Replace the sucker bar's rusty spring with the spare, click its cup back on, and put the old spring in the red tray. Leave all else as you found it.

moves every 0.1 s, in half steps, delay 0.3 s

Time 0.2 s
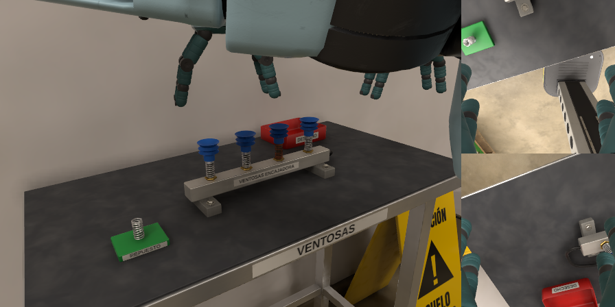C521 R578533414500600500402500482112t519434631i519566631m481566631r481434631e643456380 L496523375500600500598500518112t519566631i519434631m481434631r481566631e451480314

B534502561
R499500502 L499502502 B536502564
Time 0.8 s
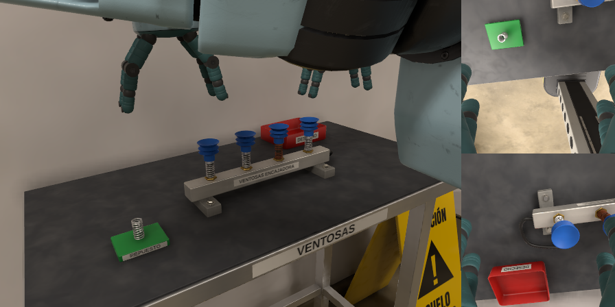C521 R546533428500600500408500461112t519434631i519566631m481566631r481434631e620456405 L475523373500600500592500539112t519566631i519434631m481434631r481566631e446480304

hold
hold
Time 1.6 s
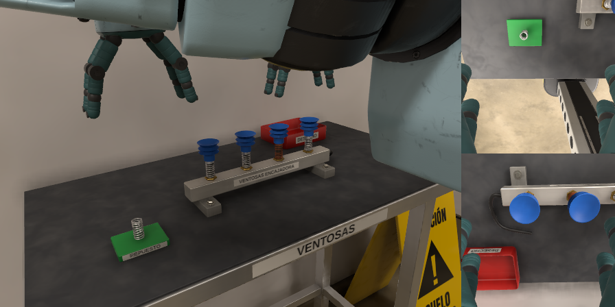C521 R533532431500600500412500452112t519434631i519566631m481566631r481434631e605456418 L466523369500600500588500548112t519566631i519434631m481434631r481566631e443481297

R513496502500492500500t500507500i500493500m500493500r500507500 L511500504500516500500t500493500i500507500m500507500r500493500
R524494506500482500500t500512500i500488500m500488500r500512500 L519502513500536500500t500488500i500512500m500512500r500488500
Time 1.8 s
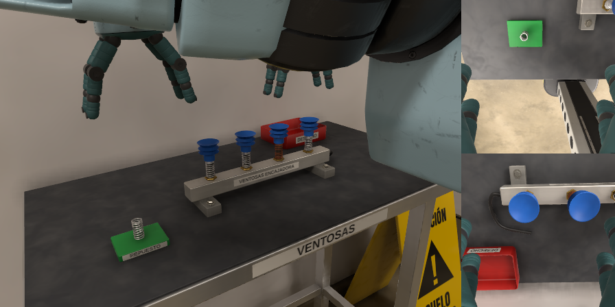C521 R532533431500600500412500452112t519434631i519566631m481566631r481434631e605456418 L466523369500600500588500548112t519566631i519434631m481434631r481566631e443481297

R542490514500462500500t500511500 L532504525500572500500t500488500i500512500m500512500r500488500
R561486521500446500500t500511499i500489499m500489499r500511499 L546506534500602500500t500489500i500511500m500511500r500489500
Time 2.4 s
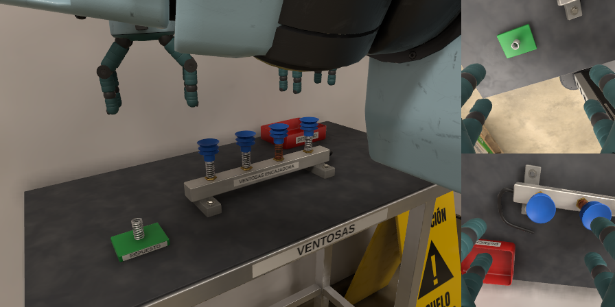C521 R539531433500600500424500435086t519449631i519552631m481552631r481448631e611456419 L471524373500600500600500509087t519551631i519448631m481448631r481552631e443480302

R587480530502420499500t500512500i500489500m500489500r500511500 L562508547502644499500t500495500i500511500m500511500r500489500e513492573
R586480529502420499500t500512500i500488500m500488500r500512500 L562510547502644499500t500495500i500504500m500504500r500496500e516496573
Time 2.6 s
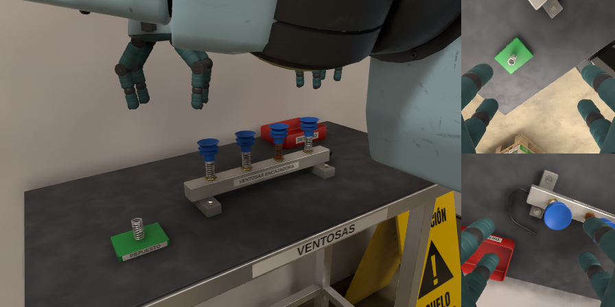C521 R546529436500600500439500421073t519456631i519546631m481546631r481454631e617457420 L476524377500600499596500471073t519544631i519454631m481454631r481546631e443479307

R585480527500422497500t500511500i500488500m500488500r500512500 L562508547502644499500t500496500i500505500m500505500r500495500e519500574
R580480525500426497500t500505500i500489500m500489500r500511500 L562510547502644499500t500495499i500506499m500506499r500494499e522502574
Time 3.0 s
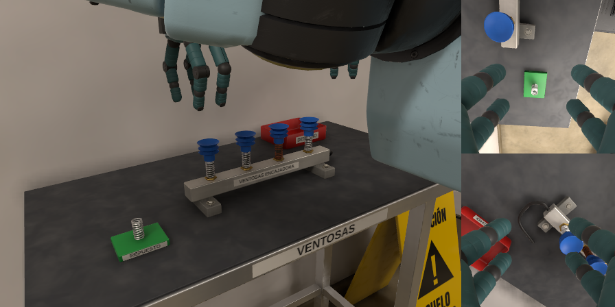C521 R559526441499600500479500402045t519471631i519533631m481533631r481467631e631461419 L486526385499600499546500411056t519536631i519464631m481464631r481536631e445477319

R529492509502474499500t500508498i500491497m500491497r500509497 L562510547500644500500t500503501e531508572
Rt500501500i500499500m500499500r500501500 L562510547502644499500e534510569
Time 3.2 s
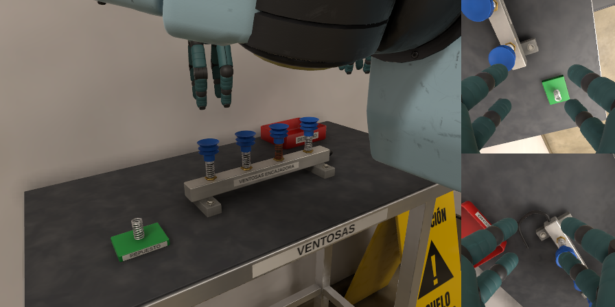C521 R565525443499600500499500400035t519475631i519526631m481526631r481474631e637463418 L491526389499600500508500400049t519532631i519467631m481467631r481533631e447477325

Rt500504499i500492499m500492499r500508499 L562508547502644499500e537508566
R500498497499498498500t500497501i500502501m500502501r500498501 L561508545502644499500
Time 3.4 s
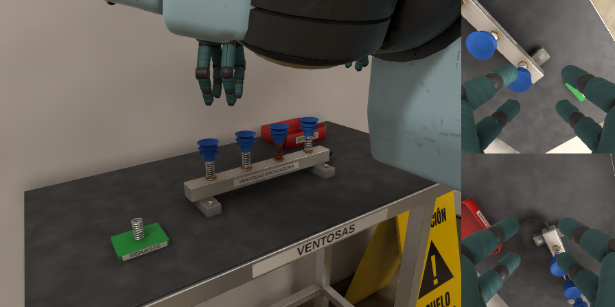C521 R569524444499600500511500401033t519476631i519525631m481525631r481475631e641464418 L496527393499600499469499405040t519529630i519473630m481473630r481527630e449477331

L561508545500646500500
L561508545500646500500
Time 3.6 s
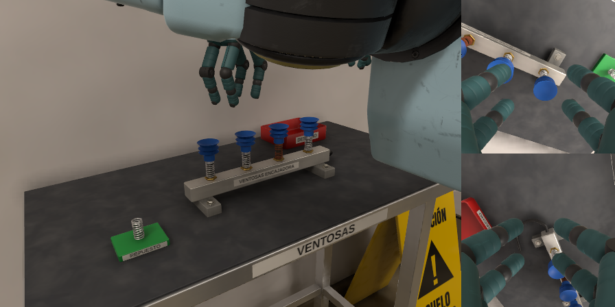C521 R570524445500600501515501401026t519479631i519522630m481522630r481478630e642465417 L501528397499600500434499425049t519533631i519468631m481468631r481532631e451478337

L562510547500646500500e547514560
L562510547502644499500e549512556
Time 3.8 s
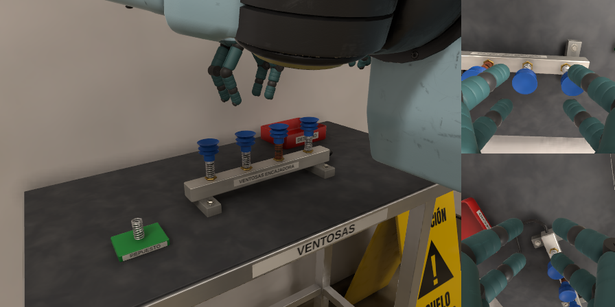C521 R570524445500600500515500401025t519479631i519521630m481521630r481479630e642465417 L505529401499600500410499456050t519533631i519467631m481467631r481533631e454478342

L562510547502644499500e552512553
L561508545502644499500e556512552
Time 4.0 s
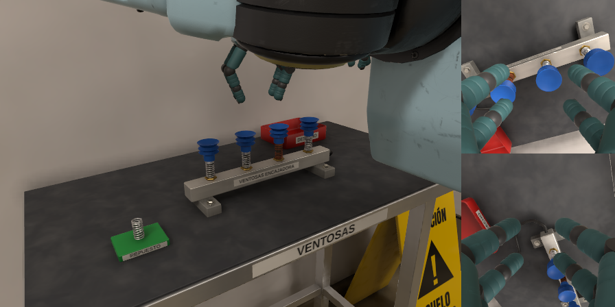C521 R570524445500600500515500401029t519477631i519523631m481523631r481477631e642465417 L510530404499600499400499495050t519533631i519467631m481467631r481533631e458480347

L561508545500642500500e559512549
L557508544500636500500e557512544
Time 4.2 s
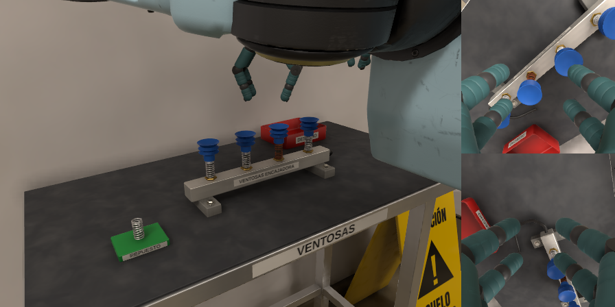C521 R570524445500600500515500401030t519477631i519523631m481523631r481477631e642464417 L515530409500600500406500534050t519533631i519467631m481467631r481533631e462481352

L546506534502612499500e550506536
L534504524502584499500e538504525
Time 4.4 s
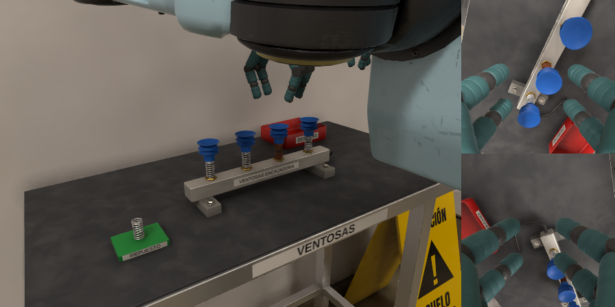C521 R570524445500600500515500401030t519477631i519523631m481523631r481477631e642464417 L520531412500600499427500568050t519533631i519467631m481467631r481533631e466482356

L519502513503550500500e523502514
L510500505503526500500e512502508
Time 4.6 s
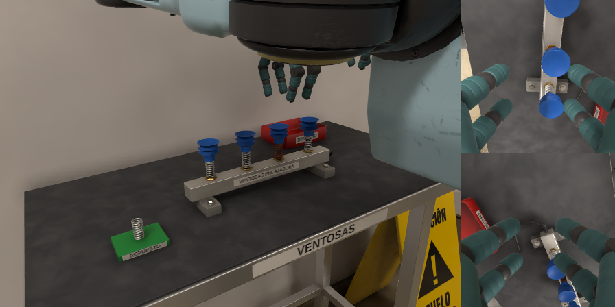C521 R570524445500600500515500401030t519477631i519523631m481523631r481477631e642464417 L525532416500600499457501590050t519533631i519467631m481467631r481533631e471482360

hold
hold
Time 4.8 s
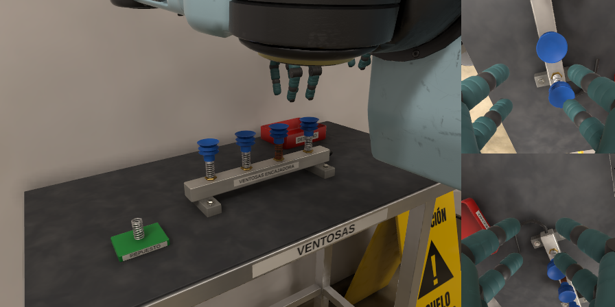C521 R570524445500600500515500401030t519477631i519523631m481523631r481477631e642464417 L528532418500600499478501598050t519533631i519467631m481467631r481533631e475483362

hold
hold
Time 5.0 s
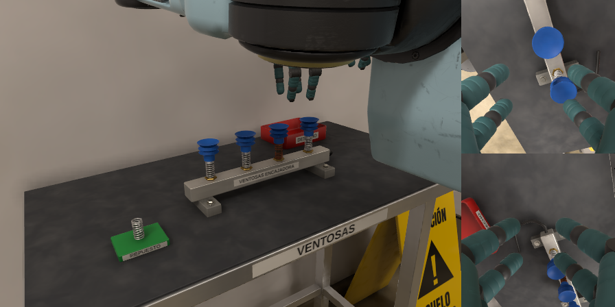C521 R570524445500600500515500401030t519477631i519523631m481523631r481477631e642465417 L528532419499600500485500599050t519533631i519467631m481467631r481533631e476483363

hold
hold
R499498496 L498498494
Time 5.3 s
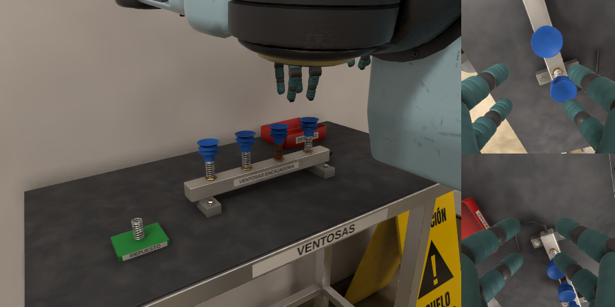C521 R570524445500600500515500401030t519477631i519523631m481523631r481477631e642464417 L528532419500600500485500599050t519533631i519467631m481467631r481533631e476483363

R499496493
L498498494
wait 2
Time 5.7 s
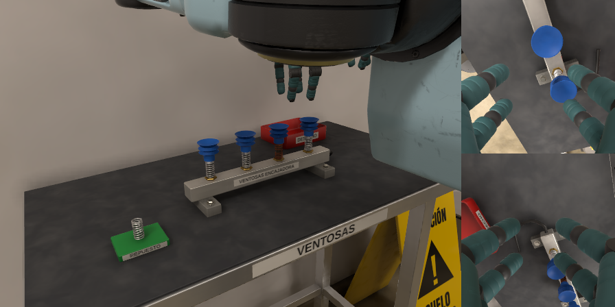C521 R570524445500600500515500401030t519477631i519523631m481523631r481477631e642464417 L528532419500600500485500599050t519533631i519467631m481467631r481533631e476483363

hold
L494508500
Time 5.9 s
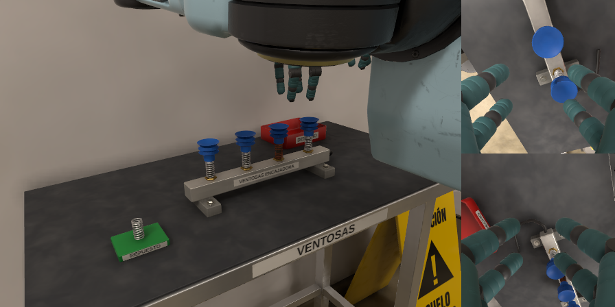C521 R570523444500600500515500401030t519477631i519523631m481523631r481477631e642464417 L528532419500600500485500599050t519533631i519467631m481467631r481533631e476483363

L491522502
L485546508
L481568511
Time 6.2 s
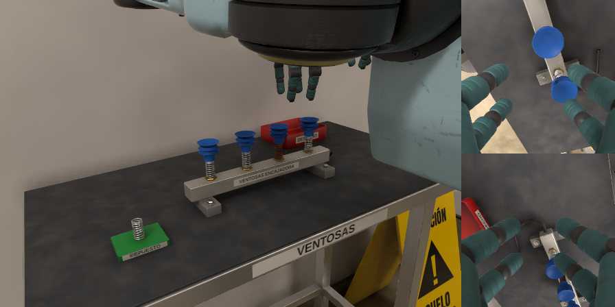C521 R570523444500600500515500401030t519477631i519523631m481523631r481477631e642464417 L528532419500600500485500599050t519533631i519467631m481467631r481533631e476483363

L482580510
L487582506
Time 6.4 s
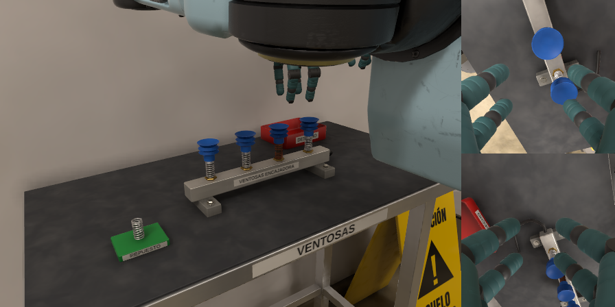C521 R570523444500600500515500401030t519477631i519523631m481523631r481477631e642464417 L528534419500600500485500599050t519533631i519467631m481467631r481533631e475483363

L493570501
L496552498
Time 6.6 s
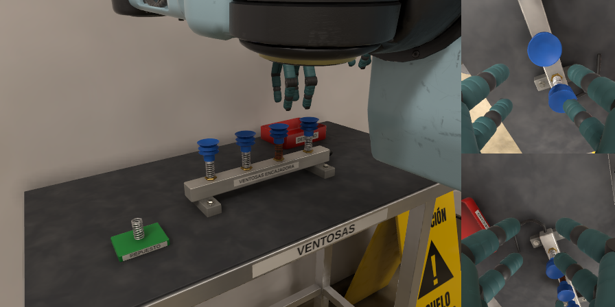C521 R570523444500600500515500401030t519477631i519523631m481523631r481477631e642464417 L526538420500600500485500599050t519533631i519467631m481467631r481533631e475486363

L497530497
hold
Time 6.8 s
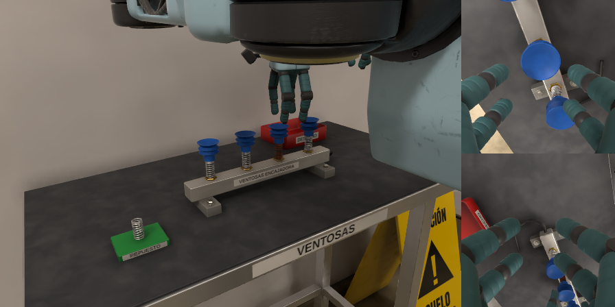C521 R570523444500600500515500401030t519477631i519523631m481523631r481477631e642464417 L525545421500600500485500599050t519533631i519467631m481467631r481533631e475489363

L500504497
hold
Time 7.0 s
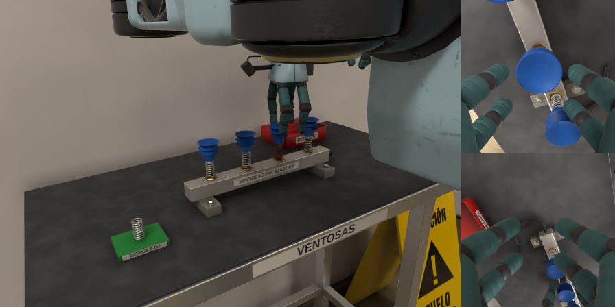C521 R570523444500600500515500401030t519477631i519523631m481523631r481477631e642464417 L525551421500600500485500599050t519533631i519467631m481467631r481533631e475492363

hold
hold
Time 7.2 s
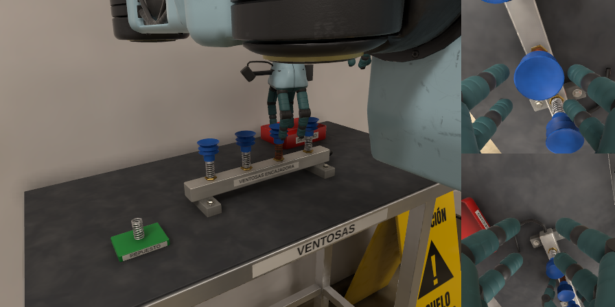C521 R570523444500600500515500401030t519477631i519523631m481523631r481477631e642464417 L525552421500600500485500599050t519533631i519467631m481467631r481533631e475493363

Lt500488500i500512500m500512500r500488500
hold
Lt500487500i500512500m500512500r500488500
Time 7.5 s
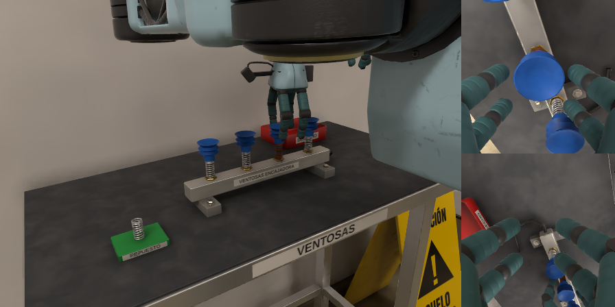C521 R570523444500600500515500401030t519477631i519523631m481523631r481477631e642464417 L525552421500600500485500599050t519533631i519467631m481467631r481533631e475493363

Lt500497498i500505498m500504498r500496498
Lt500488495i500519492m500516493r500484493
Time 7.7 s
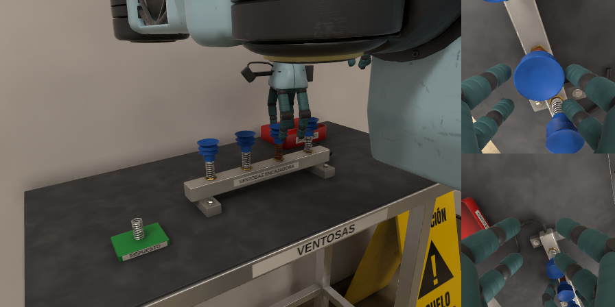C521 R570523444500600500515500401030t519477631i519523631m481523631r481477631e642464417 L525552421500600500485500599040t519528632i519472632m481472632r481528632e475493363

Lt500478491i500533484m500528486r500472486
Lt500474489i500538480m500531483r500469483
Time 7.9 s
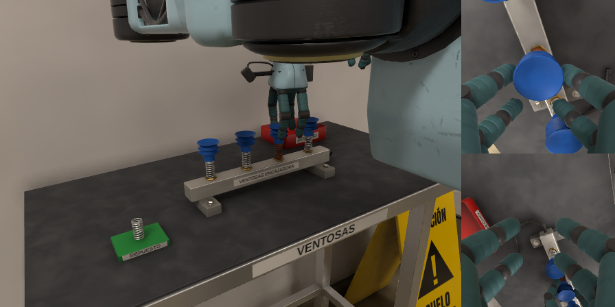C521 R570523444500600500515500401030t519477631i519523631m481523631r481477631e642464417 L525552421500600500485500599034t519525632i519474632m481479631r481521631e475493363

Lt500472488i500539479m500523487r500477487
L499490496t500472488i500540479m500518489r500482489
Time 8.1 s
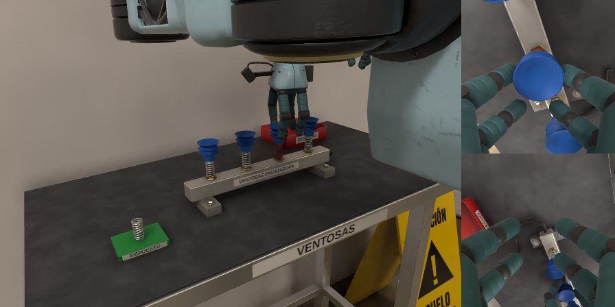C521 R570523444500600500515500401030t519477631i519523631m481523631r481477631e642464417 L525552421500600500485500599033t519525631i519476631m481485628r481515628e475493363

L499482496m500518490r500482490
L500466494
